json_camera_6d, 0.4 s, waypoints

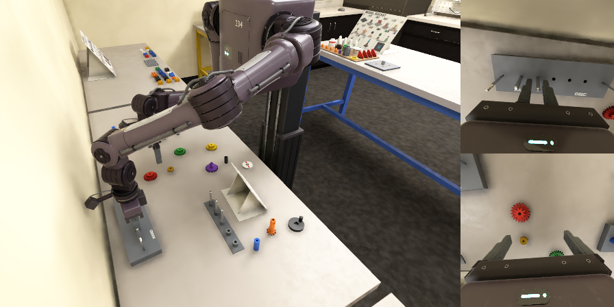R -303 -4 1032, 0 80 60, -50 -52 69, 110. L -287 214 790, 0 80 60, -49 -52 70, 22. Base. Camera 699, 0 -80 -60
{"right": {"position": [-0.303, -0.004, 1.032], "rotation": [-0.869, 0.296, -0.397, -0.496, -0.524, 0.693], "gripper": 0.110}, "left": {"position": [-0.287, 0.214, 0.790], "rotation": [-0.870, 0.293, -0.396, -0.493, -0.523, 0.695], "gripper": 0.022}, "base": [0.000, 0.000, 0.000]}

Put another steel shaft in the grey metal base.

{"right": {"position": [-0.303, -0.004, 1.032], "rotation": [-0.869, 0.297, -0.397, -0.496, -0.525, 0.692], "gripper": 0.110}, "left": {"position": [-0.279, 0.173, 0.761], "rotation": [-0.870, 0.293, -0.396, -0.493, -0.524, 0.695], "gripper": 0.022}, "base": [0.000, 0.000, 0.000]}
